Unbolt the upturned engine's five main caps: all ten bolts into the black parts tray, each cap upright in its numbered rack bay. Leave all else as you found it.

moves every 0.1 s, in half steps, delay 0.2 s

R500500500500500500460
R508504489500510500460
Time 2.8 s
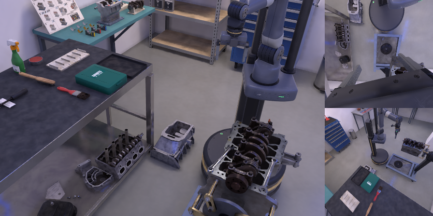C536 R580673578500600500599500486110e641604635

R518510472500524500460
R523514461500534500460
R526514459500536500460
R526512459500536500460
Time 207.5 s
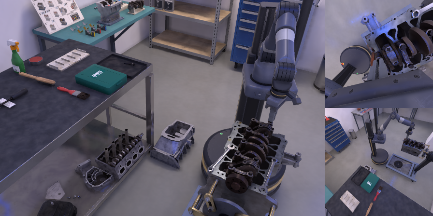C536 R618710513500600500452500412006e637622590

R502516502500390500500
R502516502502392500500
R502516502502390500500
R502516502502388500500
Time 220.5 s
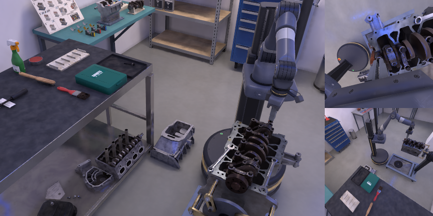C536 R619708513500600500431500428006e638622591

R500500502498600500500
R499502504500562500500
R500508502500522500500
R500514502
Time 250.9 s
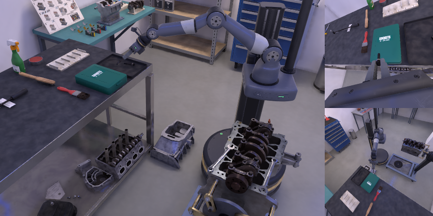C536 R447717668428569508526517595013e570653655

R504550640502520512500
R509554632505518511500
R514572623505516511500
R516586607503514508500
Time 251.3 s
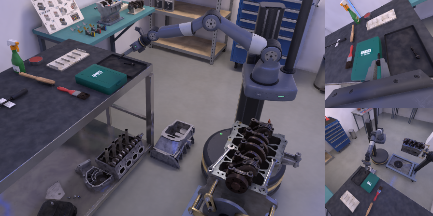C536 R447727698424562519538518591013e568663668

R513584570501510506500
R507570537501506504500
R503548510
R503536504
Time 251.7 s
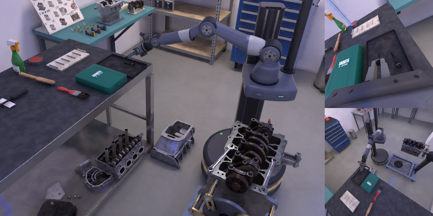C536 R449745717423558527545519587013e566676675

R504526501
R502520498
hold
R502500498
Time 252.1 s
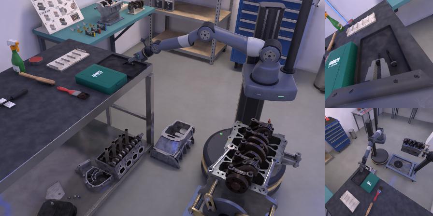C536 R449753719423557528546519587013e566682676

R502498498
hold
R502498498500500500515
R502498498500500500513
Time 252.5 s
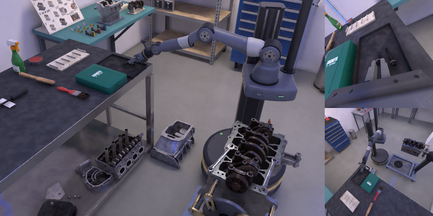C536 R449753719423557528545519587013e566682676

hold
hold
hold
hold
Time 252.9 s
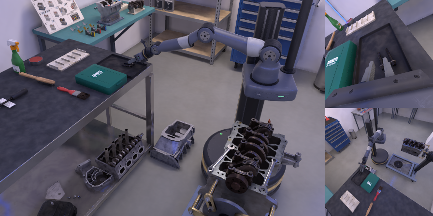C536 R449753719423558528545519587026e566682676

hold
hold
hold
hold
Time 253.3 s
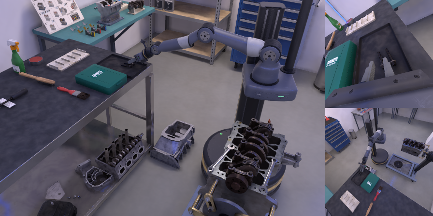C536 R449753719423558528545519587026e566682676

R503498496
hold
R503496496
hold
hold
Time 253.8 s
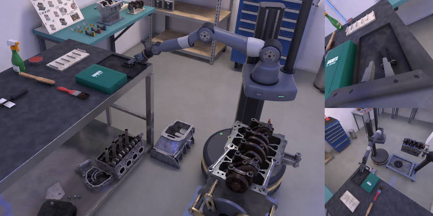C536 R449753718423558528545519587026e566681676

R499468494498502502500
R494434481492504501500
R483406445477510503500
R476402408461516503500
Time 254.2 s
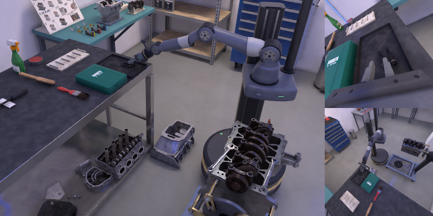C536 R449747717423558527547522586026e566676675

R476406374451520504500
R484422359445524503496
R492438350441528500500
R498448350442530498500
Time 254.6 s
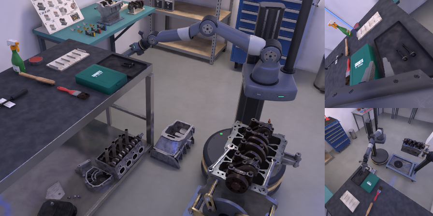C536 R444727692425564517557550566026e567664664

R504454347442532496506
R510460346443532492500
R519464343443534490515
R527466344443538488500
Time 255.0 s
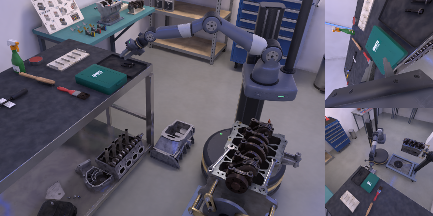C536 R444718659430571506570567524022e568656650

R535470343444540484491
R543476346446540483500
R550478351450542481500
R556476350450546479500
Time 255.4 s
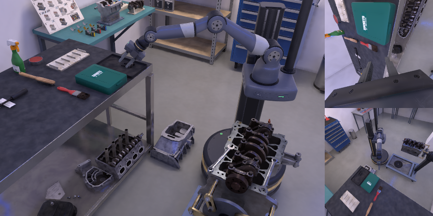C536 R450712630436577496576562482032e571650637

R563480357455546478500
R571486362457546476500
R577488363457550474500
R580488371461550473500
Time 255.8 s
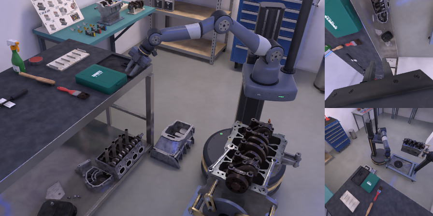C536 R463708598446583487570536438022e576645624

R586488370464552471500
R594486369466554469500
R602486372470556470500
R607486377474558470500
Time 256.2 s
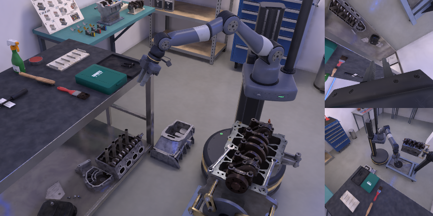C536 R480706569458589482544502410022e583642613

R614486386478560469500
R621486393478562467500
R626486402482564469500
R627488408486564470500
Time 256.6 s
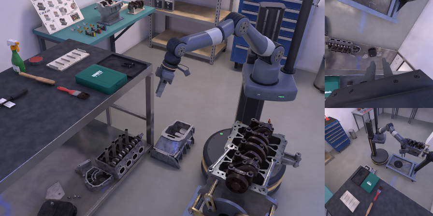C536 R504703543470594481499479402022e592639601

R635492413490566470500
R638498421494566471500
R640496430495568473500
R641492438499570476500
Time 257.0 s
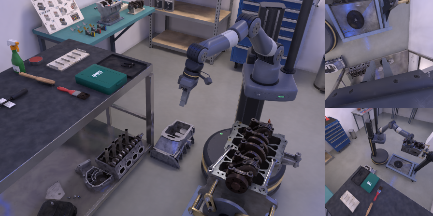C536 R532701523482597483449477417022e603637592

R647496443503572476500
R650504447505572478500
R653512458508574483500
R643518469510572485500
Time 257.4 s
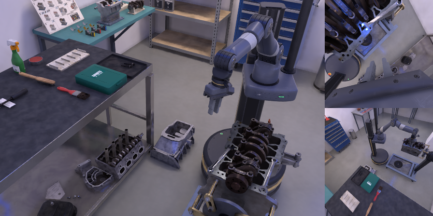C536 R563701509493599491411490455022e615635585

R609530482507556491500
R570538493507536495500
R532524500
R510508501500506498500
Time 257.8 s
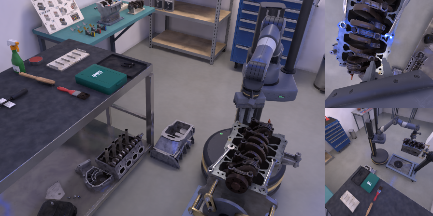C536 R590707503499600499400499499022e624635581

hold
hold
hold
hold
